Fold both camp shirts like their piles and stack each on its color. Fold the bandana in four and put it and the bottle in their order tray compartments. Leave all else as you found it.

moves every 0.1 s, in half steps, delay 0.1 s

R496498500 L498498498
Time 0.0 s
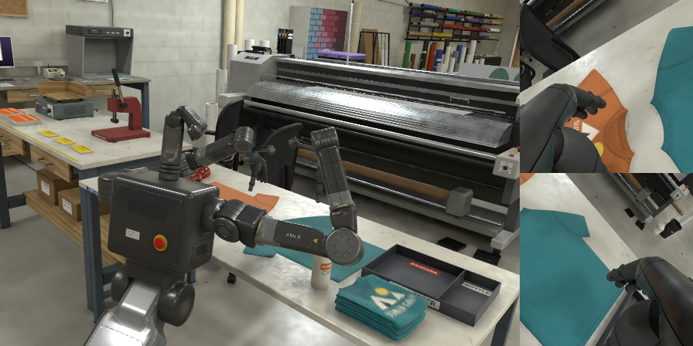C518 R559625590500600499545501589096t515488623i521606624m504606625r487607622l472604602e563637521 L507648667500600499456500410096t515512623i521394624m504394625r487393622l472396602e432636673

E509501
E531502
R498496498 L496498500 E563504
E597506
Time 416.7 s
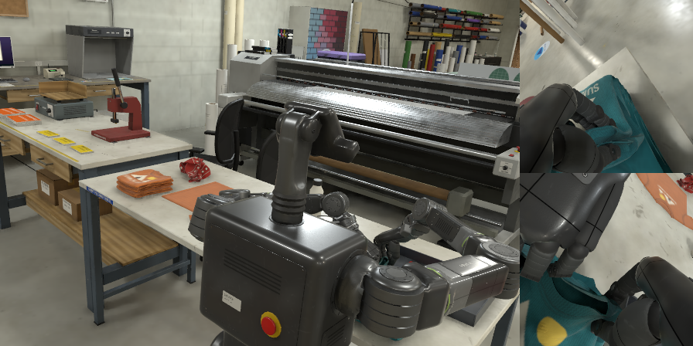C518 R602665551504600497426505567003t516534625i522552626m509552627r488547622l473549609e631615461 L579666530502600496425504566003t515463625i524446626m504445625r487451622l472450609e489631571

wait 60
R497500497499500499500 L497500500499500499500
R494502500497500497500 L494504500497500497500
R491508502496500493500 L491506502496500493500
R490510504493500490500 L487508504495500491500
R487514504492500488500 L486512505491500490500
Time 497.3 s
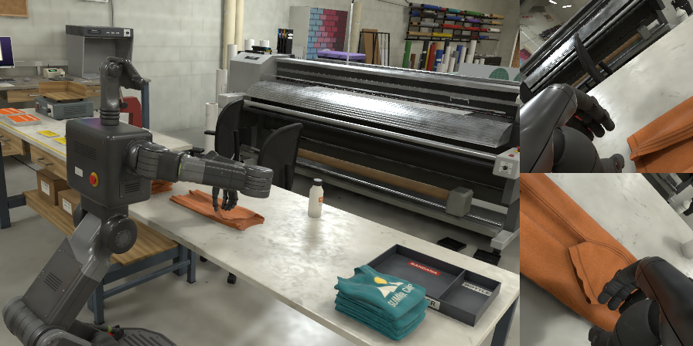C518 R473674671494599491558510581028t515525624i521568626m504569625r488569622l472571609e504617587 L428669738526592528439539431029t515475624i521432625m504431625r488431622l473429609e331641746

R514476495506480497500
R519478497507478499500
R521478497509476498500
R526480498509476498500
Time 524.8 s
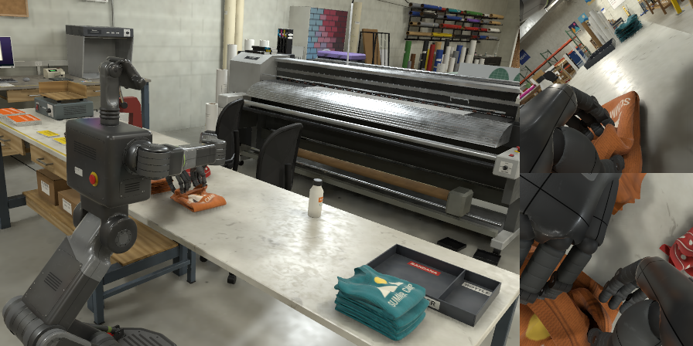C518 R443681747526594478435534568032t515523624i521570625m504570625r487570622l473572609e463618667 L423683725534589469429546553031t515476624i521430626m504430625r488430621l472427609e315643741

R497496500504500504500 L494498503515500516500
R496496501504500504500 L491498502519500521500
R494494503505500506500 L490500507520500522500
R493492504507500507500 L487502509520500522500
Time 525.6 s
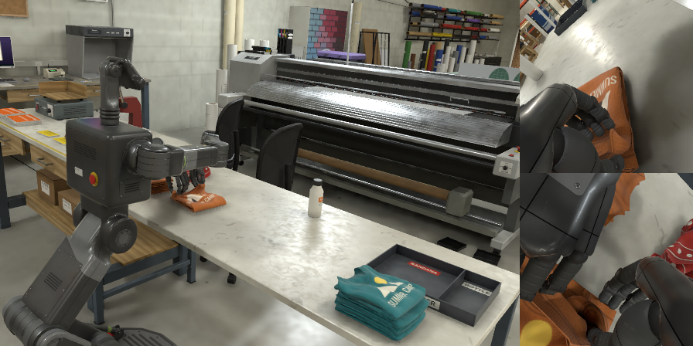C518 R441680749517597485432523570032t515523624i521570625m504570625r487570622l473572609e466620665 L417684729510599491421513560031t515476624i521430626m504430625r488430621l472427609e318633746

R493482504509500510500 L478504517511500512500
R494480503509500510500 L476502519508500509500
R496482501508500509500 L476500519507500507500
R499482499508500509500 L475500520505500506500
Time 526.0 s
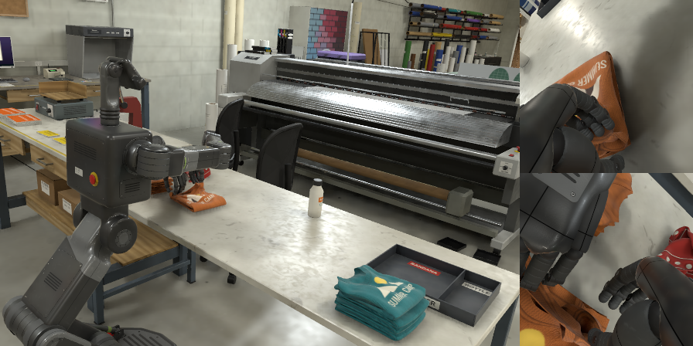C518 R439677751511599491431514571032t515523624i521570625m504570625r487570622l473572609e469621663 L412685733502600497420503560031t515476624i521430626m504430625r488430621l472427609e317632746

R502482496507500507500 L473500521
R505482493507500507500 L476498521
R508482490505500506500 L478498517
R509486489505500506500 L485492511
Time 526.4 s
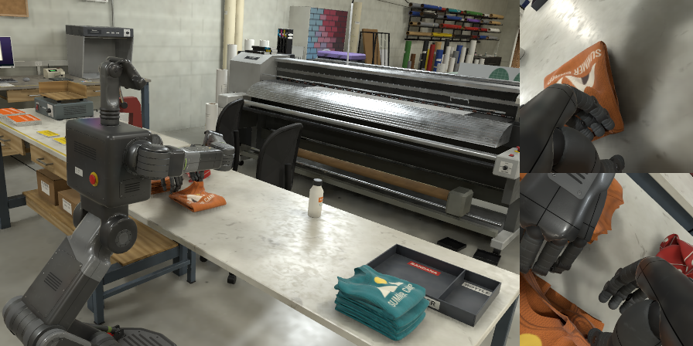C518 R440674751506600495430507571032t515523624i521570625m504570625r487570622l473572609e472621661 L408686738500600499420500560031t515476624i521430626m504430625r488430621l472427609e314630746

R509490489504500504500 L490486504
R506492489503500503500 L496476501
R508492490503500503500 L497470500
R509492489503500503500 L499462499
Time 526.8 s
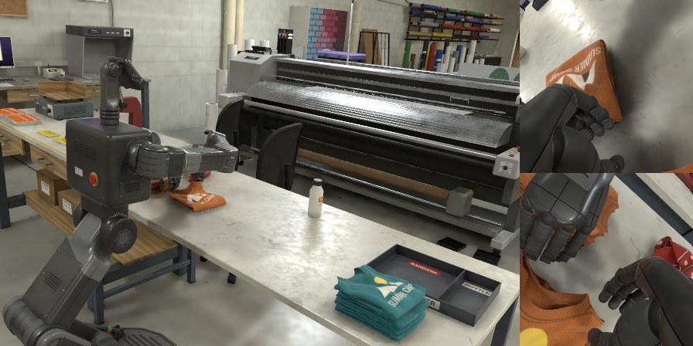C518 R441672749503600498430504571032t515523624i521570625m504570625r487570622l473572609e475621658 L406683739500600499420500560031t515476624i521430626m504430625r488430621l472427609e312629746

R509494489504500504500e512498489 L497460497
R508496490e510498491 L497464497
R506498492 L497472497
L499484496
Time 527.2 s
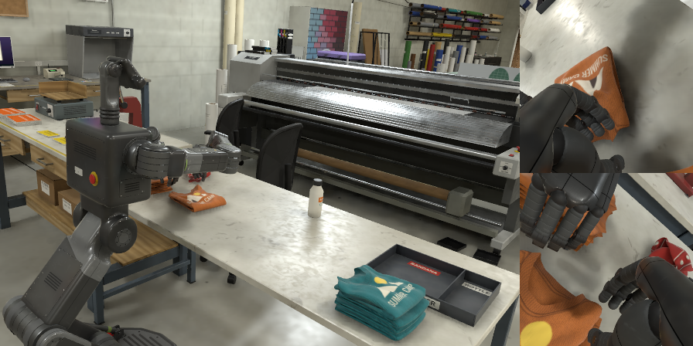C518 R443671748501600500430501571032t515523624i521570625m504570625r487570622l473572609e477622656 L405676739500600499420500560031t515476624i521430626m504430625r488430621l472427609e311627746

hold
hold
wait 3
R502496496t500499500r500501500l500501500 L500496497t500501500m500499500r500499500
R505494493t500494500i500506500m500506500r500507500l500506500 L500490497501496501500t500506500i500494500m500494500r500493500l500494500
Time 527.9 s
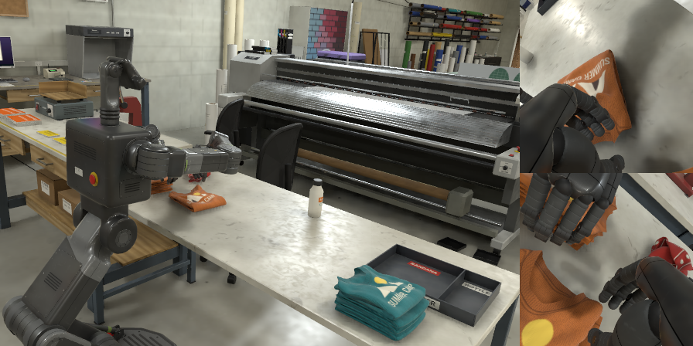C518 R443672748501600499430501571032t515523624i521570625m504570625r487570622l473573609e478621656 L405675739500600499420500560031t515476624i521430626m504430625r488430621l472427609e311626746

R511490488t500490500i500510500m500510500r500510500l500510500 L504484496501490501500t500511500i500490500m500490500r500489500l500491500
R519484483501500501500 L507474493500480500500l500492500
R528480477 L510468493500474500500l500495500
R532478473 L509464492501468501500
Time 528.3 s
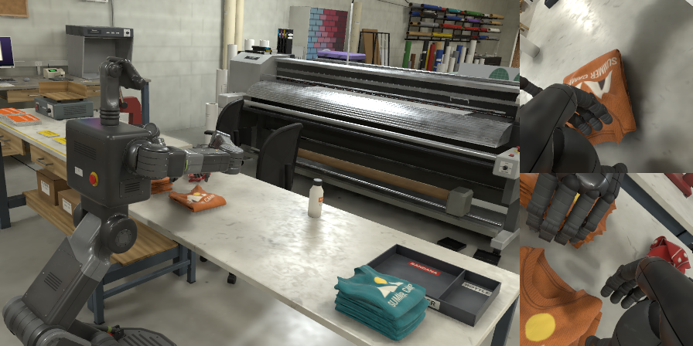C518 R446669745501600500430500571051t515514624i521580625m504580625r487580622l472582609e481621654 L406671739499600499414500551051t515486624i521420626m504420625r488419621l472418609e311625746

R532480473r500501500 L512468492501466501500
R531484475 L512476492500466500500
R528488477 L515482492500466500500
R528490477500498500500 L515486492500464500500e499488501
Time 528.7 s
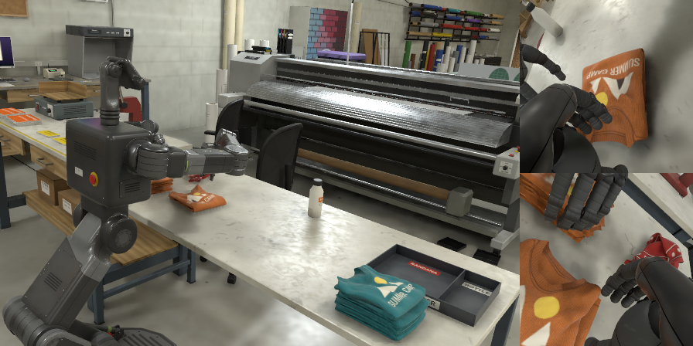C518 R452667741501600500430500572052t515513624i521580625m504580625r487581622l472582609e485620649 L408667738499600499405499531052t515487624i521420626m504420625r488419621l472417609e310623746

R527490479 L516488491500464500500
R528492480 L516490491501464499500
R526494481 L518492490501466499500
R526494484500498500500 L518492490500466500500
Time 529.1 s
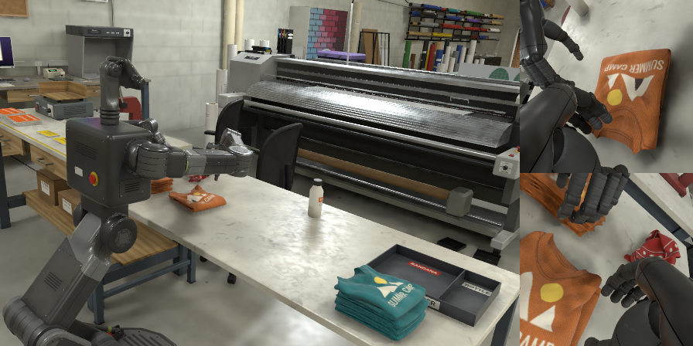C518 R457665738500600500429500571052t515513624i521580625m504580625r487581622l472582609e488620645 L412665737500600499400500507052t515487624i521420626m504420625r488419621l472417609e310622746

R525492486e509492489 L518492490500466500500
R525492488 L519492488500466500500
R526494487500498500500 L519492488501464501500
R523498487 L520492487501464501500
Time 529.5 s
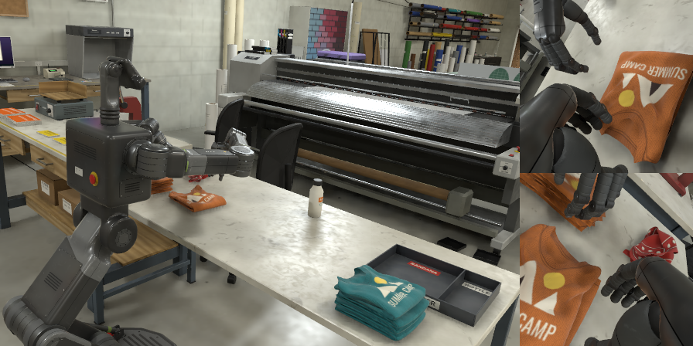C518 R462664736500600500429500570052t515513624i521580625m504580625r487581622l472582609e489619643 L415664735499600499401499484052t515487624i521420626m504420625r488419621l472417609e315623748

R522498486 L522494488501464499500
R522496486 L525496488501466499500
R521496484500498500500 L525496488500466500500
R521496484 L525496486500466500500
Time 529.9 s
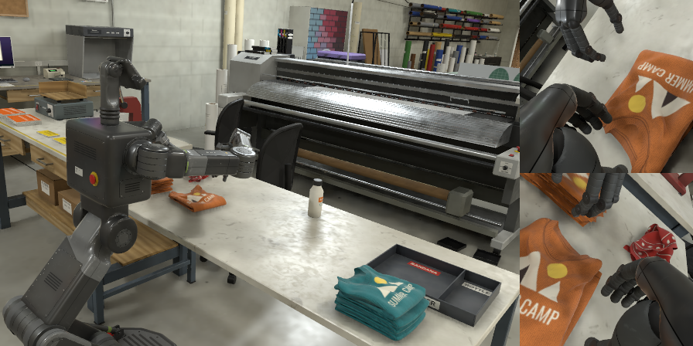C518 R466664733500600500428500569052t515513624i521580625m504580625r487581622l472582609e491619641 L419663734500600499408499462052t515487624i521420626m504420625r488419621l472417609e323625749

R519498483 L525496483500464500500
R519498483500498500500 L526498481500466500500e561508507
R518498484499498501500 L528498480499466499500
R518498484 L529498479500466497500
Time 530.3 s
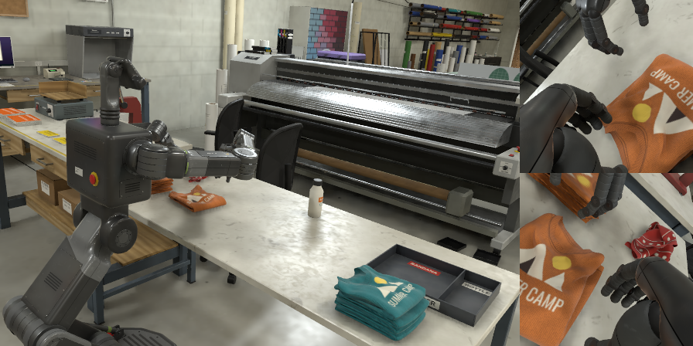C518 R470664731500600500427500568052t515513624i521580625m504580625r487581622l472582609e492620639 L424663731500600498419499442052t515487624i521420626m504420625r488419621l472417609e334627751

R516498485497498503500 L532498476500464497500
R516498482 L537500475499464499500
R516498482497498503500 L538504474499466499500
R518500484 L542506472499466499500
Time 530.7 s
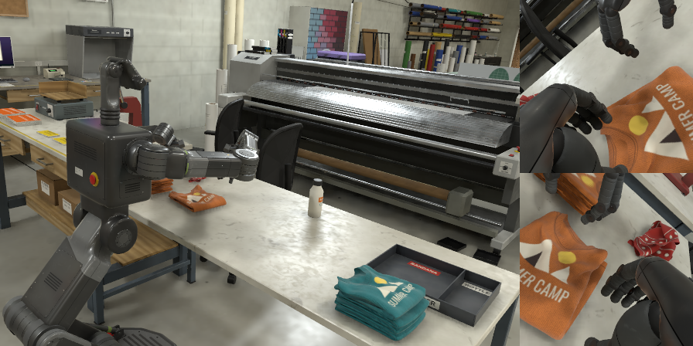C518 R473664728499600498426500567052t515513624i521580625m504580625r487581622l472582609e493620637 L431664727503600498435500424052t515487624i521420626m504420625r488419621l472417609e348630750

R515502487497498503500 L543506470500466497500
R513502488 L544506468499464496500e585510477
R512502486497498503500 L544508468499466496500e582498477
R513502485e502496496 L547508466497466497500e583486476
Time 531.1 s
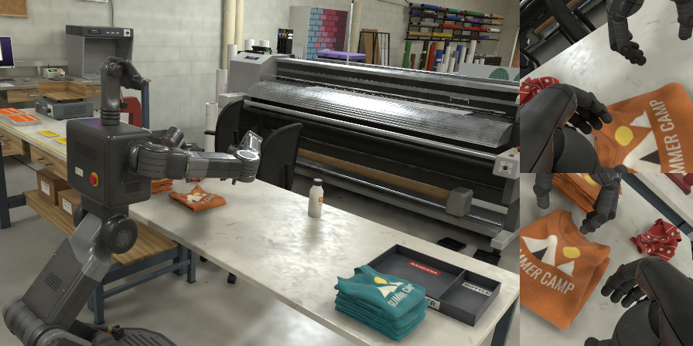C518 R476665726497600497425500567052t515513624i521580625m504580625r487581622l472582609e494621636 L440665721505600498454500411052t515487624i521420626m504420625r488419621l472417609e364632746

R513504485497498503500e503496497 L547508466499466499500e582480472
R513502488 L547506466499468499500e579476469
R512504489499498501500 L546508467499470499500e572478470
R508502490499498501500 L535504473500476497500e557480473
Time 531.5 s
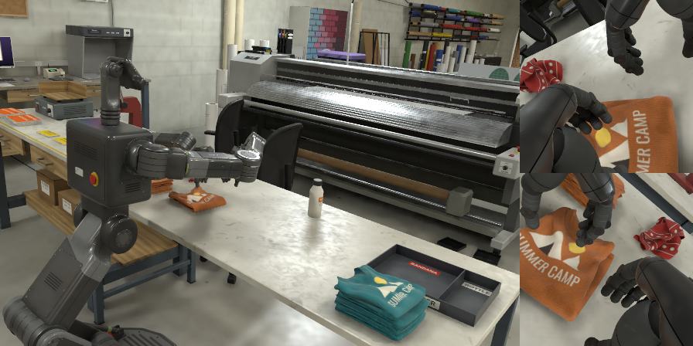C518 R479666723496600495425500566052t515513624i521580625m504580625r487581622l472582609e494620635 L449667715507600498474500403052t515487624i521420626m504420625r488419621l472417609e379628740

R503502494 L524504479500482497500e541486479
R500498497 L512500489500490497500e520492490
hold
hold
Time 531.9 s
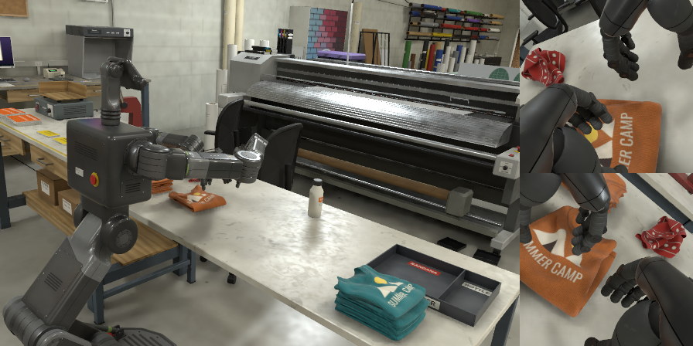C518 R480667723495600494424500565052t515513624i521580625m504580625r487581622l472582609e494621635 L453668712508600498483500402052t515487624i521420626m504420625r488419621l472417609e385627738

R497498500
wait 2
L497498500
R496498501 L496498501
hold
L496498501
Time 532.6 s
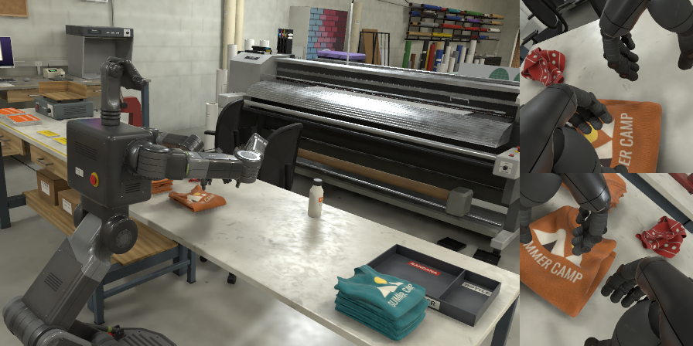C518 R480667723495600494424500565052t515513624i521580625m504580625r487581622l472582609e494621635 L453668712508600498482500402052t515487624i521420626m504420625r488419621l472417609e384627738

hold
hold
hold
B500500504
B500498515
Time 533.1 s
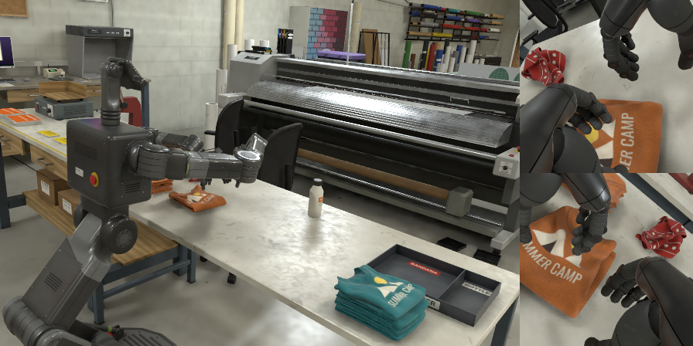C518 R480667723495600494424500565052t515513624i521580625m504580625r487581622l472582609e494621636 L453668712508600498482500402052t515487624i521420626m504420625r488419621l472417609e384627738

B499496532
B499494548
R497498497 B499492561
B499491568
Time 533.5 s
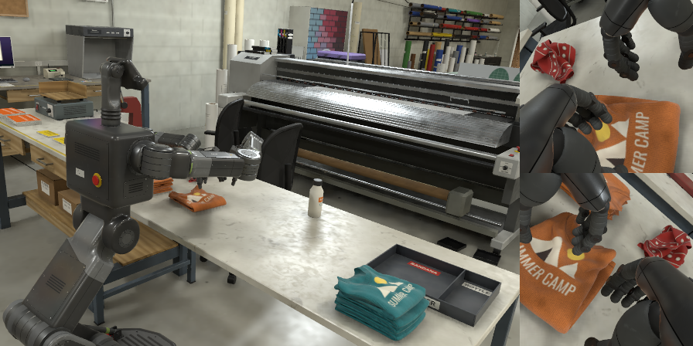C518 R471667731496600494418500557052t515513624i521580625m504580625r487581622l472582609e494621648 L445668718508600499493500400052t515487624i521420626m504420625r488419621l472417609e372627736

B499490573
B499490571
B499491564
B499493555
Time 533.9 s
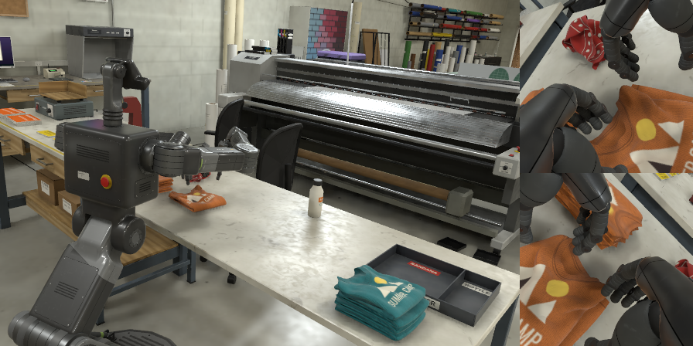C518 R451667745497600493408500540052t515513624i521580625m504580625r487581622l472582609e491621668 L429668727508600501513500401052t515487624i521420626m504420625r488419621l472417609e353627730

B499495539
B499497523
hold
hold
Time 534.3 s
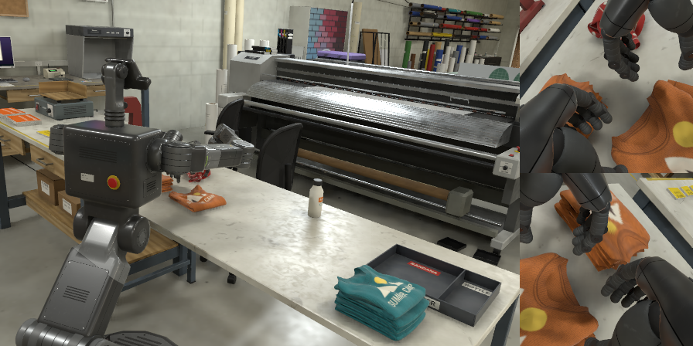C518 R440667750498600493405500530052t515513624i521580625m504580625r487581622l472582609e488621676 L419668730508600502523500403052t515487624i521420626m504420625r488419621l472417609e346627727

hold
hold
R497504499 L496504499
R496510499499500498500 L494510500499500498500e491492503
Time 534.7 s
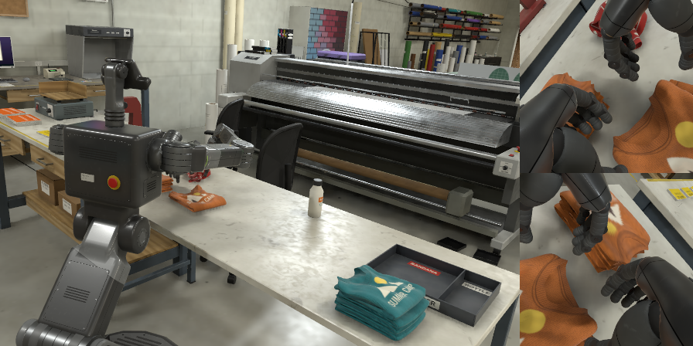C518 R440667750498600493405500530052t515513624i521580625m504580625r487581622l472582609e488621676 L420668730508600502523500403052t515487624i521420626m504420625r488419621l472417609e346627727

R492520503497500497500 L491520503497500497500e483484506
R489528506496502495500 L487524506496502495500e479478507
R487534506494502496500 L487530506496502495500e479482507
R489536506496502495500 L489534506494502496500e480496505
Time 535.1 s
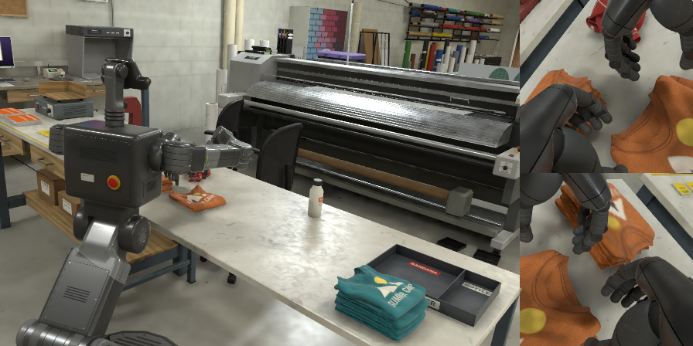C518 R439672751500600490405503531052t515513624i521580625m504580625r487581622l472582609e485623678 L418673731511599500522497402052t515487624i521420626m504420625r488419621l472417609e343624728

R491534503496500495500 L493534504494500496500e481510500
R492536503496502495500 L492534503494500496500e482520498
R494536502 L492536503496500495500e484520497
R496538499497502497500 L494538502
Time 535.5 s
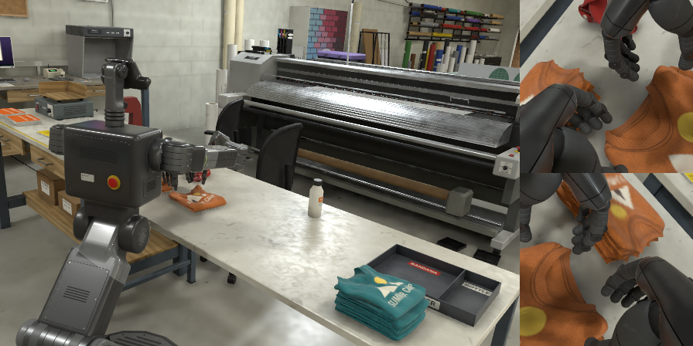C518 R438680752503599488405507532052t515513624i521580625m504580625r487581622l472582609e482625680 L417680732513599496521493403052t515487624i521420626m504420625r488419621l472417609e339626728

R498534501497500497500 L496536501497500497500
R497532499 L496532499
R499526498 L496526499
R497518499499500498500 L497518499499500498500
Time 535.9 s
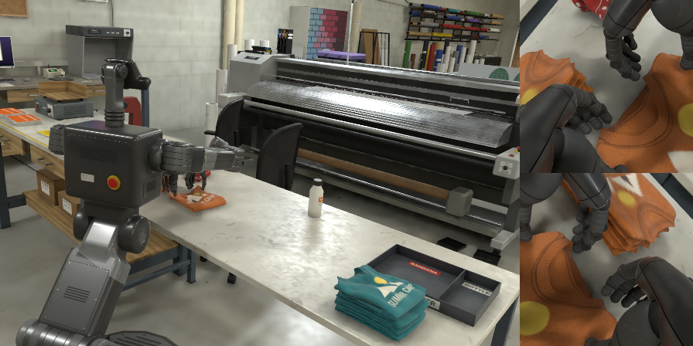C518 R437687752504599486405508531052t515513624i521580625m504580625r487581622l472582609e479628680 L416687733515599495521491403052t515487624i521420626m504420625r488419621l472417609e338630727

R500508500 L499508498
R499502498
hold
hold
hold
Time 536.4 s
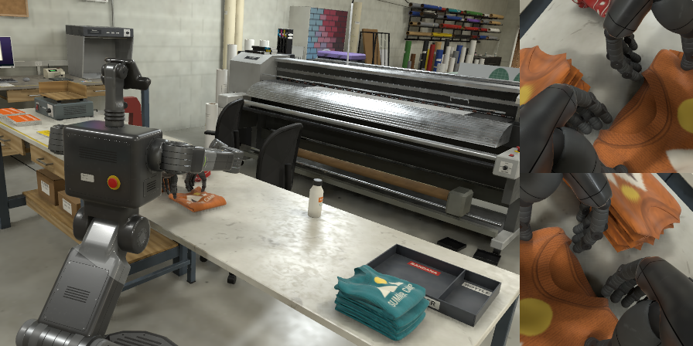C518 R437688752505599486406509532052t515513624i521580625m504580625r487581622l472582609e479629681 L416688733515599494521491403052t515487624i521420626m504420625r488419621l472417609e337631727

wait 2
R499500498 L499500498
R499504498 L499504498
R499506496 L501508497
R499506496 L501508497
R499506496 L501506497
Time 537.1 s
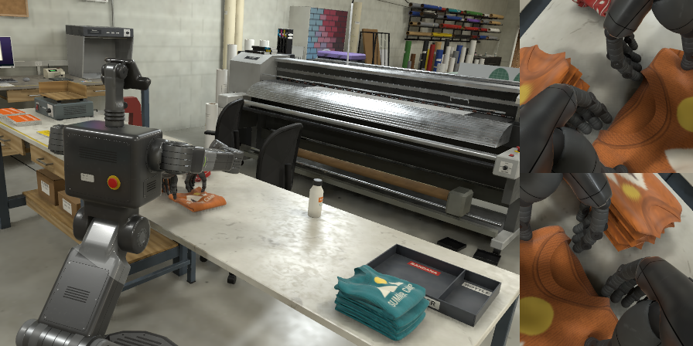C518 R437689752505599486406509532052t515513624i521580625m504580625r487581622l472582609e478630680 L416690732515599494521491403052t515487624i521420626m504420625r488419621l472417609e338632726

R501508496 L499506498
R501508496 L499506498
L501508497
Lm500499501
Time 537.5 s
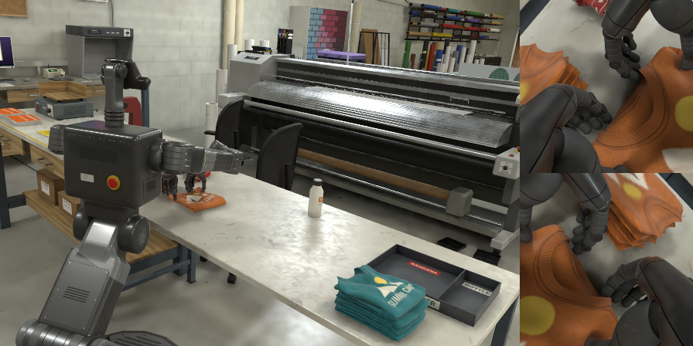C518 R437689752505599486406509532052t515513624i521580625m504580625r487581622l472582609e478630680 L416690733516599495521491403052t515487624i521420626m504420625r488419621l472417609e338632726

Lt501500500
Rm501501501
Lm500498502
hold
Lt500499501
hold
Rm500502502 Lm501497502
Lt500499500
Rt499501500
R502508495t500505500i500495500m500496500r500495500l500494500 L501506496t500496499i500505500m500504501r500505500l500504500
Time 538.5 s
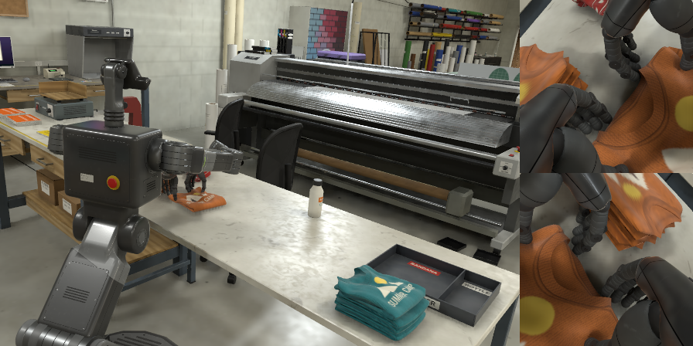C518 R437689752504599486406508532052t515513624i521580625m504579625r487581622l472582609e478630680 L416690733515599495522492403051t515486625i521420626m504421625r488419621l472417609e338632726

R506508494m500495500 L501506491t500495500
R510506492t500505500r500495500l500494500 L502504489t500495500i500505500r500505500l500504500
R512506492t500505500i500496500m500495500r500495500l500494500 L501504485t500496500i500506500m500505500r500505500l500504500
R512504492t500504500i500496500m500496500r500495500l500494500 L501504485t500496500i500506500m500505500r500505500l500504500
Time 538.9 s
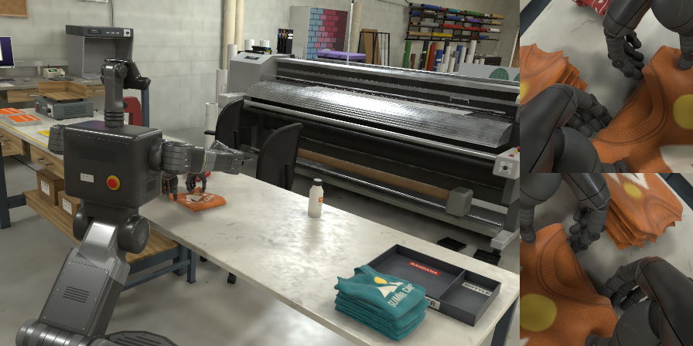C518 R438689752504599486406509532041t515519624i521575625m504574625r487575622l472575609e479630680 L417690732515599495521492403041t515481625i521427626m504424625r488425621l472422609e339632726

R512504492t500504500m500496500r500495500l500494500 L501504485t500496500i500506500m500505500r500505500l500504500
R511504494t500503500i500496500m500496500r500495500l500495500 L501502485t500496500i500506500m500504501r500505500l500505500
R511504494t500503500m500496500r500495500l500495500 L501502485t499496500i500506500m500504501r500505500l500505500
R509506495t499503500i500496500m500496500r500495500l500495500 L502504487t499496500i500507500m500504501r500505500l500505500
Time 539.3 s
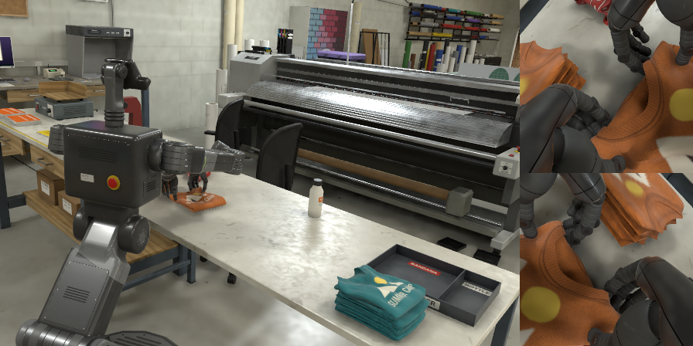C518 R440689751505599486406509531030t516525624i521570625m504569625r487568622l472567609e480630679 L417690729515599495521491403029t516476625i521434626m504430625r488432621l472428609e339633726

R506506494i500496500m500496500r500495500l500495500 Lt499495500i500507500m500505500r500505500l500505500
Rt499502500i500496500m500496500r500495500l500495500 Lt500495500i500508499m500505500r500505500l500505500
Rt500502501i500496500m500496500r500495500l500495500 L501506496t500495500i500508499m500505500r500505500l500506500
Rt500502501i500495500m500496500r500495500l500495500 Lt500494499i500508499m500505500r500505500l500506500
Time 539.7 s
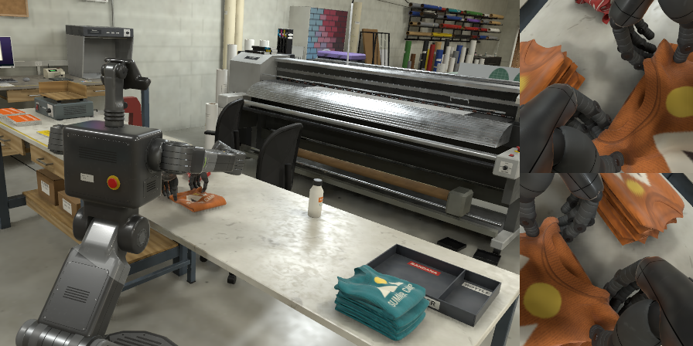C518 R441689751505599486406509531023t515528624i521567625m504564625r487562622l472561609e481630679 L417691729516599495521491403018t515472625i521441626m504437625r488438621l472435609e340633726

Rt500503500i500495500m500496500r500495500l500495500 Lt500494499i500507499m500505500r500505500l500506500
R501508497t500505500i500495500m500495500r500494500l501495500 Lt499494499i500507499m500505500r500505500l500506500
Ri500494500m500495500r500494500l501495500 L499506498t499495500i500507499m500505500r500505500l501506500
R501508497t500502500i500493500m500495500r500494500l500495500 Lt499500500i500507499m500505500r500505500l501506500
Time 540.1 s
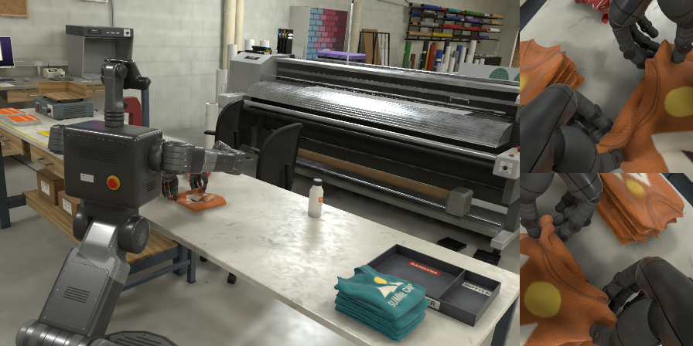C518 R441689751505599486406509531017t515529625i521563626m504559625r487555622l473554609e481630679 L418691729516599494521491403010t516469625i522445626m504442625r488445622l472443610e340633726

Rt499500500i500493500m500495500r500494500l500495500 Li499508498m500505500r500505500l500506500
Ri500491499m500495500r500494500l500496500 Li499503499m500505500r500505500l500506500
Ri500490499m500494500 Lm500505499r500505500
Ri500490498m500494499 Lm500506499
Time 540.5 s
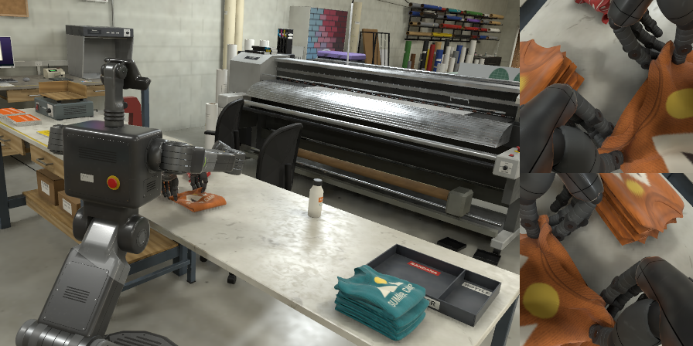C518 R441689751505599486406509531013t516528625i522557627m504554626r487548622l472549609e481630679 L418691729516599494521491403009t516471625i521447626m504447626r488451622l472450610e340633726

Ri499490497m500493499
Rt500507499i499494498m500498499 Lt499496499i500503499r500501500
Rt500512498i499493498m500498499 Lt500491498i500506498m500501499
Rt501516496i499491497m500498498 Lt500487497i499508497m500502498
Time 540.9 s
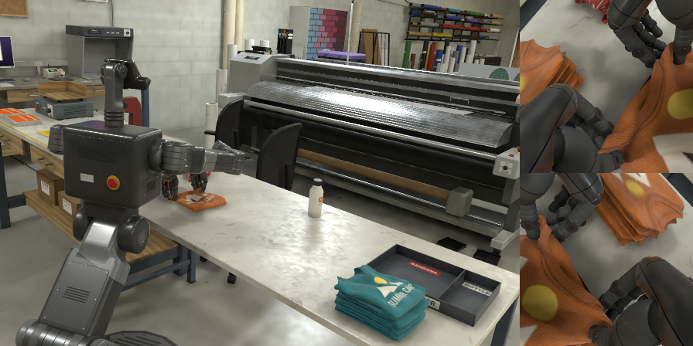C518 R441689751505599486406509531009t516528625i521554627m504551626r487547622l472549609e481630679 L418691729516599494521491403007t516470625i522448626m504449626r488453622l473451610e340633726

R503506497t501524493i498485495m500494497 L499504496t501479494i499512496m500504498
R503504497t503533487i498479491m501491495 L499500496t502470488i498517493m501508496
R505496496501500502500t503535485i498477490m501490495 L499492496501500502500t503465485i497520491m501510495
R507488496t504534484 L498484494501502504500t503465484i498521490m501511494
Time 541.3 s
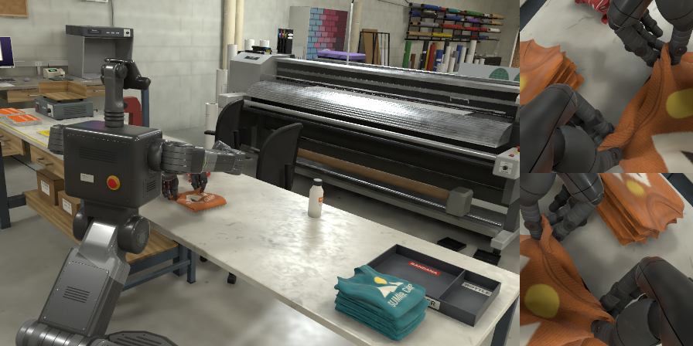C518 R441689751505599485405509531003t515534624i520553626m504551626r487547622l472549609e481630679 L418690729516599494521491403003t516466624i521448626m504449626r488453622l473451610e340633726

R506482494503500503500i499477489m501489494 L500476494
R504474494t504534484i498477489m501488494 L502472493503502503500t503465484i497522490m501512495
R504472494505500502500 L502470493503500503500
R504468494505500502500 L502468493503500503500i498523489m502512494
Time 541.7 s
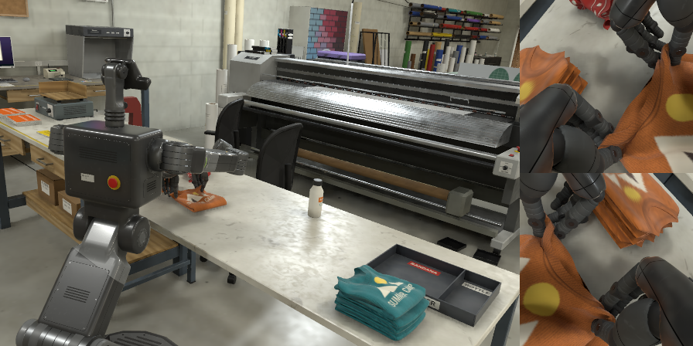C518 R442685750503599487405507531002t515534624i521553626m501550626r487547622l472549609e484629677 L418686728513599496521493402002t516466625i522449626m502450626r488453622l473451610e341631726

R506470494503502503500t504535484m504488494 L502470493503500503500t504464483m503512494
R506468492503502503500i497476489 L503470490503500503500t504463483
R508470491503500503500 L505472490503500503500i497523489e518478502
R508470491505500502500t503534484 L505472490503500503500e520470504
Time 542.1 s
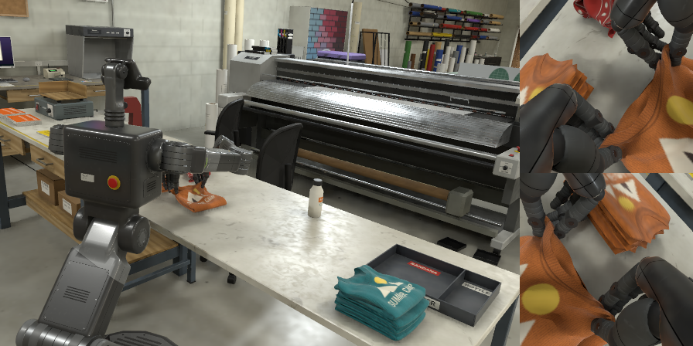C518 R443680749501599489405504532002t516535624i522553626m506551627r487547622l472549609e488627675 L419680727511599498521495402002t516466625i521448626m501450626r488453622l473451610e344628727

R508472493503500503500 L505474490503500503500e518468504
R506478494 L503480490e516472503
R505484496 L502486493503500501500m504512494e511478501
hold
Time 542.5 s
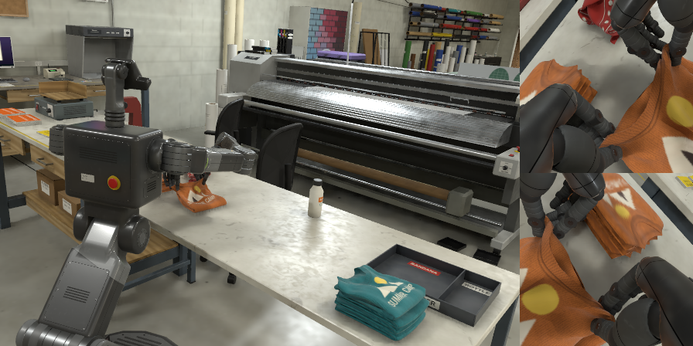C518 R444676748499600491405502532002t516535624i522553626m506551627r487547622l472549609e490626673 L420677725510600500521498402002t517466625i522448626m502450626r488453622l473451610e347622727

hold
hold
R499498498502500499500
hold
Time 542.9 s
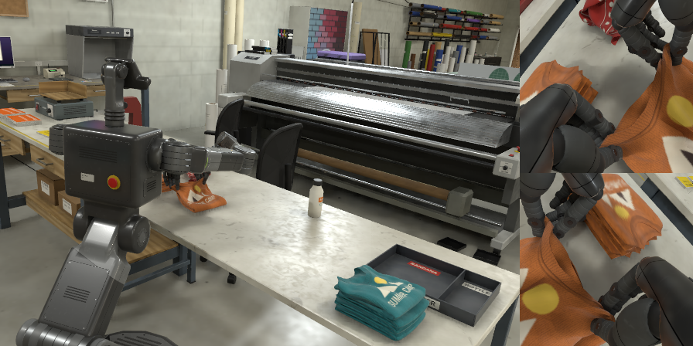C518 R444676748499600491405502532002t516535624i522553626m506551627r487547622l472549609e490626673 L420676725510600500521498402002t517466625i522448626m503450627r488453622l473451610e347622727

hold
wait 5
L499496496
R501490497 L502490495e507488502
R506480494501500502500 L508482491501500502500e515474501
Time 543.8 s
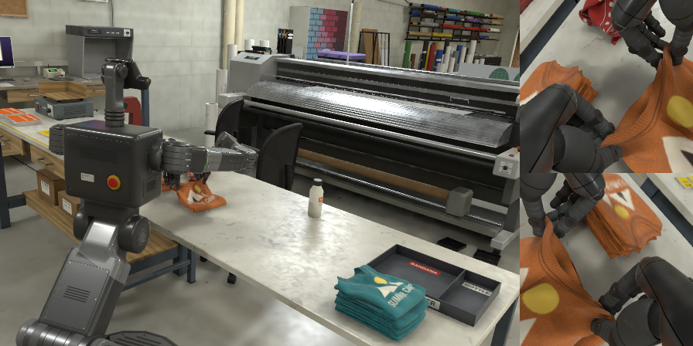C518 R444676747499600492405502532002t516535624i522553626m506551627r487547622l472549609e491626673 L420676725510600500521498402002t517466625i522448626m503450627r488453622l473451610e348621727

R513468487503500503500 L514470487e527458499
R516458480503500503500 L521458480503500503500e535444497
R519452475503500503500 L522454478503500503500e540438493
R520446472503500503500 L523450475505500502500e541434490
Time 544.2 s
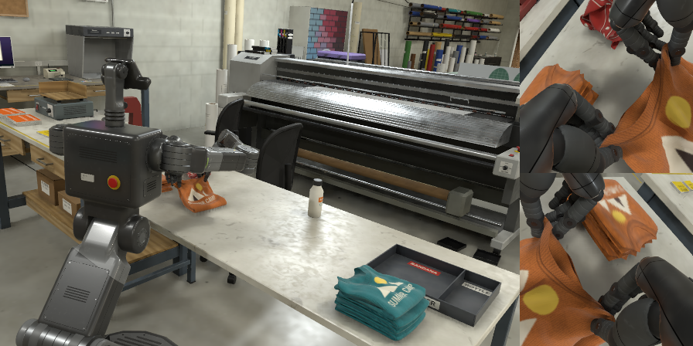C518 R447670745498600493405500532002t516535624i522553626m506551627r487547622l472549609e495624669 L423671723508600501521500402002t517466625i522448626m503450627r488453622l473451610e354612727

R522446471503500503500 L521450476503500503500e540432486
R523448473503500503500 L521448476504500505500e538432483
R521448474506500504500 L522446478504500505500e539430478
R521448474506500504500e526480470 L521448476505500502500e536434475
